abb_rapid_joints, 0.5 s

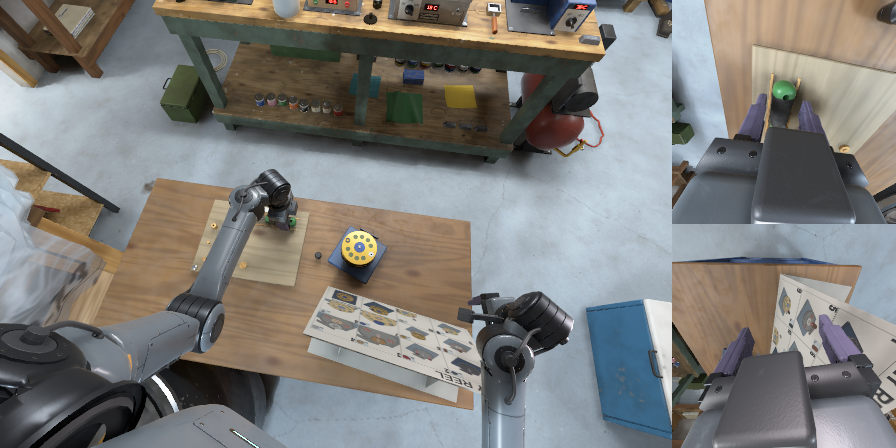R joints 1 16 -19 113 40 -114 40, 401 -245 198, 0 0 -100, -86 -52 0, 94. L joints 8 5 15 77 -34 -85 -53, 458 340 50, 0 0 -100, -95 -32 0, 47. Torso joints 654. Base. Camera 210 27 912, 33 18 -93, 47 -88 0
T_ROB_R: MoveAbsJ [1.0,15.6,-18.6,112.5,40.4,-113.7,40.0], vmax, fine, tool0;
T_ROB_R: g_MoveTo 94.0;
T_ROB_L: MoveAbsJ [7.8,5.2,15.3,77.0,-34.3,-84.9,-52.9], vmax, fine, tool0;
T_ROB_L: g_MoveTo 47.4;
Set_torso [653.6];
Set_base [0.0,0.0,0.0];

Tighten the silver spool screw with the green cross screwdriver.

T_ROB_L: MoveAbsJ [8.0,6.2,13.8,74.6,-33.3,-82.7,-52.6], vmax, fine, tool0;
